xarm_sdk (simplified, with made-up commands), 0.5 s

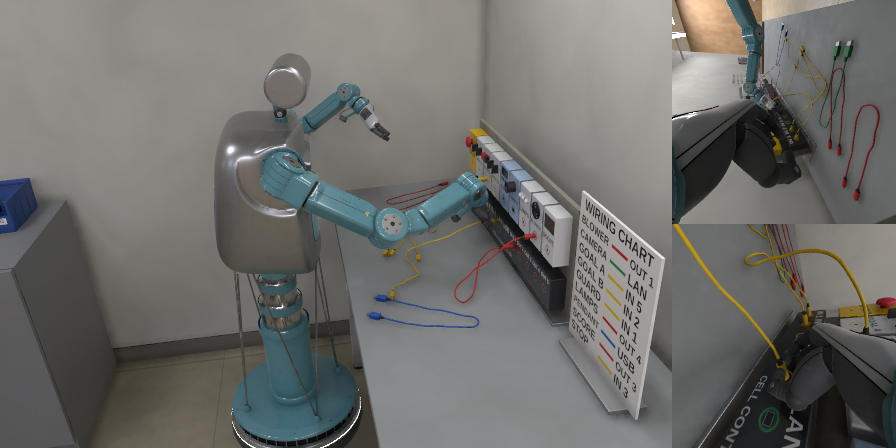R 674 -76 69, 56 1 -83, -2 100 0, 1, tips 21 35 106, 19 58 108, 7 45 63. L 436 349 229, 68 1 -74, -1 100 0, 12, tips 17 -28 106, 17 -66 108, 6 -44 74. Base. Camera 143 -1714 921, 3 90 -44, 99 -8 -9
right.set_servo_cartesian([674.0, -76.5, 69.3, -179.7, 34.0, -178.5])
right.set_gripper_position(12)
right.move_thumb(21.2, 35.1, 106.0)
right.move_index(19.5, 57.6, 107.9)
right.move_middle(6.6, 45.3, 62.8)
left.set_servo_cartesian([436.0, 349.3, 228.9, -179.8, 42.6, -179.1])
left.set_gripper_position(106)
left.move_thumb(17.4, -28.0, 106.3)
left.move_index(17.3, -66.0, 107.7)
left.move_middle(6.4, -43.9, 74.1)
base.move(0.0, 0.0, 0.0)

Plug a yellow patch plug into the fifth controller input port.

right.set_servo_cartesian([677.5, -77.6, 70.0, -179.7, 34.4, -178.8])
right.set_gripper_position(0)
right.move_thumb(21.1, 34.6, 105.9)
right.move_middle(6.6, 45.3, 62.9)
left.set_servo_cartesian([438.1, 349.1, 228.0, -179.8, 42.5, -179.1])
left.set_gripper_position(107)
left.move_thumb(17.3, -28.1, 106.3)
left.move_index(17.1, -66.4, 107.5)
left.move_middle(6.4, -44.0, 74.3)
base.move(0.2, 0.0, 0.0)
